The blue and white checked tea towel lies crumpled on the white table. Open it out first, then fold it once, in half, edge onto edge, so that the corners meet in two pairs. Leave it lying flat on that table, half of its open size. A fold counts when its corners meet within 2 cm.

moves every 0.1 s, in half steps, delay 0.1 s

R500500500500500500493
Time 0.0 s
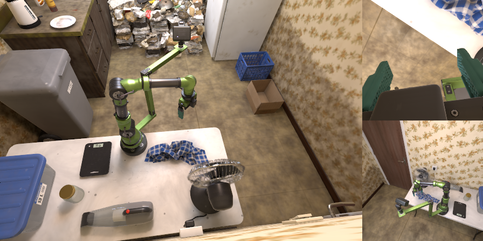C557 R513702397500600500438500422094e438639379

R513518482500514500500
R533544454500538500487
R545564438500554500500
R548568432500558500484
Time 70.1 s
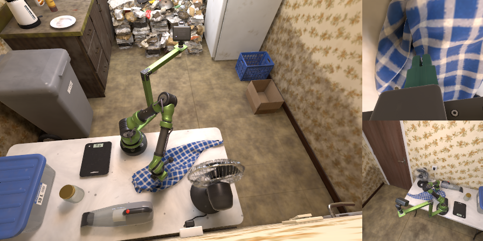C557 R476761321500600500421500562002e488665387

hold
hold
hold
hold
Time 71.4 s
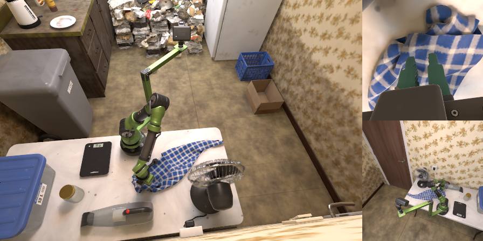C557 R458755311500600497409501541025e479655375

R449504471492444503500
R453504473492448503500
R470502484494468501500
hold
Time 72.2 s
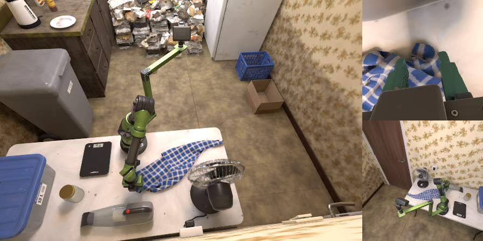C557 R447756304502599490400501497045e465648365

R497506495492552499500e543524512
R496506497492554499503e547528512
R496506497492552499500e545528512
R496510497492550497500e543530508
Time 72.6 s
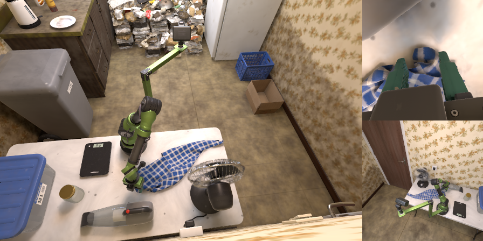C557 R446757303498599485405503531045e473652367

R496522497492542497500e539530497
R496536497494534499500e530528484
R498544500e520522474
R498542500500506500500
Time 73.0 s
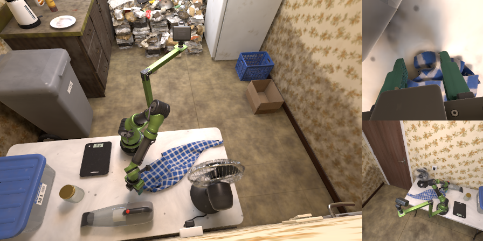C557 R446762303493598481420506559048e481658367

R500532500
R500522500498500500460
R500512500498500500460
R502508500500498500460
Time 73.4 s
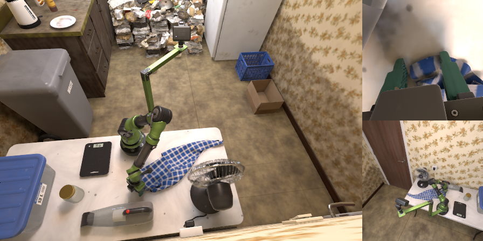C557 R445769303493598481421506562048e483661362

R504506499500498498490
R504506501498500498490
R502506500498500498495
R502506500500500500495
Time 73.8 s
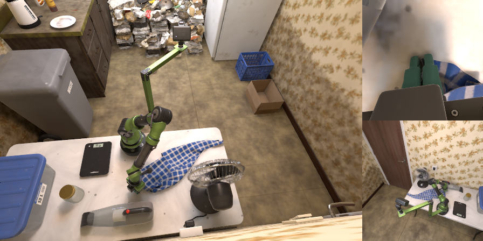C557 R445769303493598481421506561018e483661362

R500506502500500500490
R502506500498500498490
R502506500500500498493
R502506500500500500493
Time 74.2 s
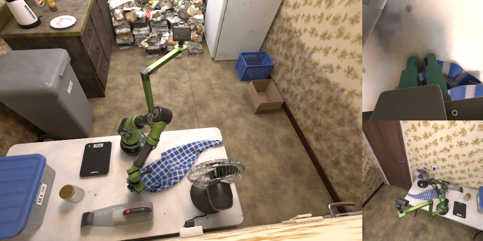C557 R445769303493598481421506562015e483661361

R502506500500498500493
hold
R502504500498500500495
hold
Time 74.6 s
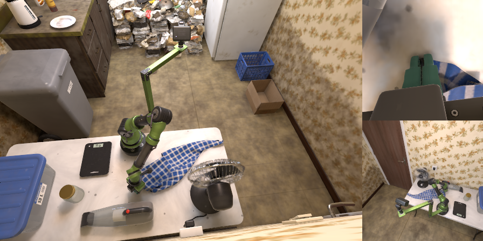C557 R445769303492598481421506561006e483661361

hold
R502506500500500498500
hold
R502502502
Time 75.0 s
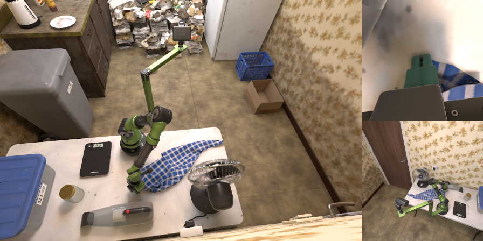C557 R445769303492598481421506562003e483661362

R502480502
R500456502
R499444504
R499442504
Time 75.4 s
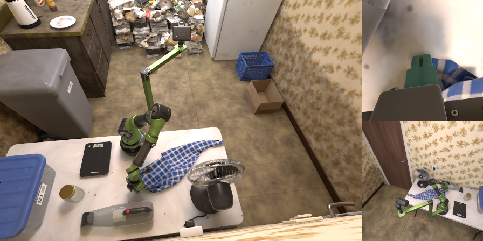C557 R445763303493598481421507561003e481658368

R499442504
R497442504e496494544
R497442504e499496540
R497442504e497498538
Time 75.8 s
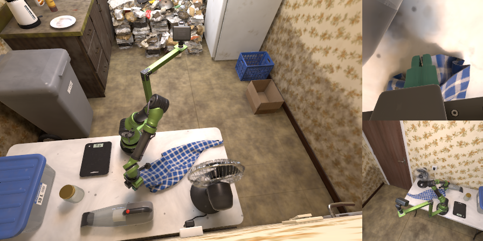C557 R445752304493598480421507561003e479656375

R499442504
R499442504
R497442504
R497446504e503506523
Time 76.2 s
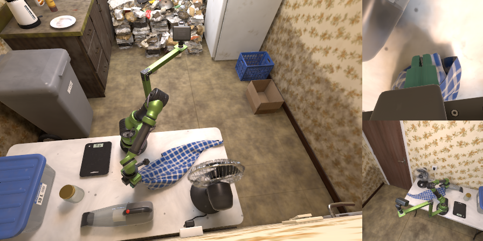C557 R445739305493598480421507561003e478655383

R499466504e509508511
hold
R500500500
hold
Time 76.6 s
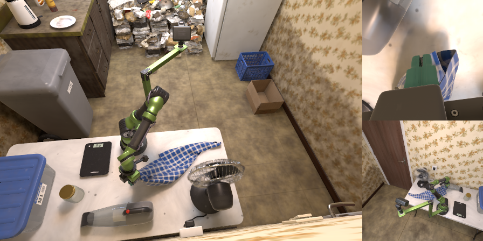C557 R444732306493598481421506562003e479656386

hold
hold
hold
hold
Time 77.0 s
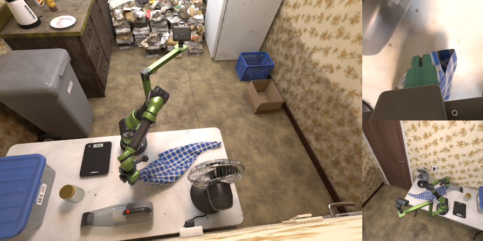C557 R444732306493598481421506562003e479656386

R498500498498486500500e500500502
R495504495494472501500e498498502
R477514493494474501500e486488488
R459526492496484499500
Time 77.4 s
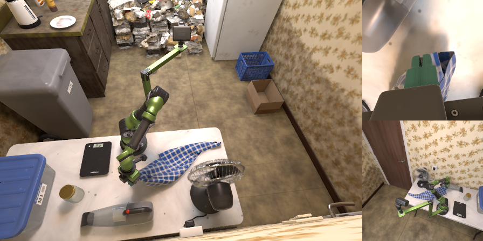C557 R443733305495597477414507551003e478655385

R453542492498492500500
R456552494498496500500e454468455
R460556495498500500500e450468453
R464558495496500499500e450474449
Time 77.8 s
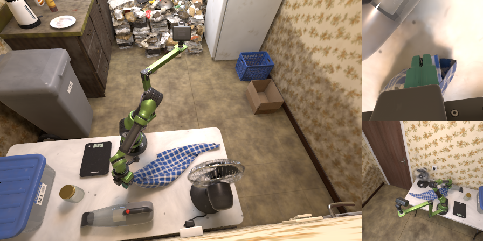C557 R435741303497597476412509546003e471650378

R466560495e449478445
R468558498498500500500e444482440
R468556496e444488438
R468556498498500500500e448496436
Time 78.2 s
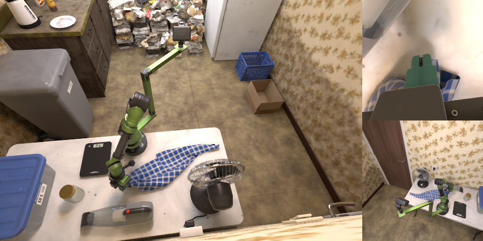C557 R428753302498597474412510546003e460645365

R468554498496500499500e457504434
R470554498e465512433
R478538499e477512450
hold
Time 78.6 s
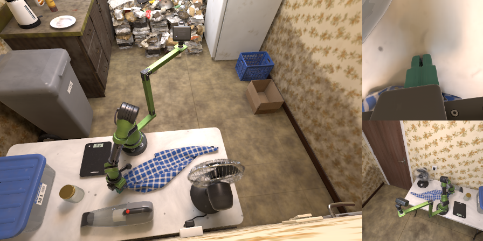C557 R421766302498596473412511546003e450646349

hold
hold
hold
R500500500500500500527
hold
